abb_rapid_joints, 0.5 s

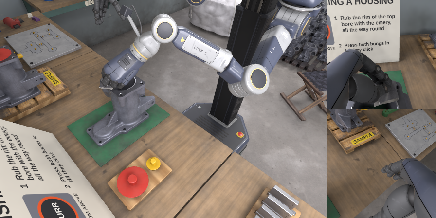R joints 56 99 -58 94 75 -112 99, 498 -293 269, 11 33 -94, 47 -85 -24, 96, tips 15 -12 123, 21 106 124, 4 106 125, -13 107 122, -28 104 102. L joints 3 75 -49 66 38 -71 71, 669 -72 201, 13 -58 -81, -98 -21 0, 0, tips 17 -41 125, 25 -47 125, 7 -50 127, -10 -43 56, -22 -42 51. Torso joints 481. Camera 891 412 602, -47 -49 -73, -72 69 0
T_ROB_R: MoveAbsJ [55.8,99.3,-57.9,93.6,74.9,-112.1,98.7], vmax, fine, tool0;
T_ROB_R: g_MoveTo 96.0;
T_ROB_R: Set_thumb [14.9,-12.0,123.1];
T_ROB_R: Set_index [21.1,105.6,124.2];
T_ROB_R: Set_middle [3.9,106.2,125.3];
T_ROB_R: Set_ring [-12.6,106.7,121.6];
T_ROB_R: Set_little [-28.2,104.4,102.2];
T_ROB_L: MoveAbsJ [3.1,74.6,-49.0,65.7,37.6,-70.6,71.1], vmax, fine, tool0;
T_ROB_L: g_MoveTo 0.0;
T_ROB_L: Set_thumb [17.2,-41.1,124.5];
T_ROB_L: Set_index [25.0,-47.2,124.6];
T_ROB_L: Set_middle [6.8,-50.4,127.2];
T_ROB_L: Set_ring [-9.9,-42.9,55.8];
T_ROB_L: Set_little [-21.8,-41.6,50.7];
Set_torso [480.6];

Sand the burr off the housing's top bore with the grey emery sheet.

T_ROB_R: MoveAbsJ [55.7,99.4,-57.8,93.4,75.0,-112.2,98.7], vmax, fine, tool0;
T_ROB_L: MoveAbsJ [2.6,71.9,-51.9,76.9,33.8,-76.8,80.1], vmax, fine, tool0;
T_ROB_L: Set_thumb [17.2,-64.1,114.5];
T_ROB_L: Set_index [21.0,-38.8,120.8];
T_ROB_L: Set_middle [4.6,-35.8,119.1];
T_ROB_L: Set_ring [-10.0,-43.2,55.8];
T_ROB_L: Set_little [-21.5,-41.6,50.6];
Set_torso [479.5];
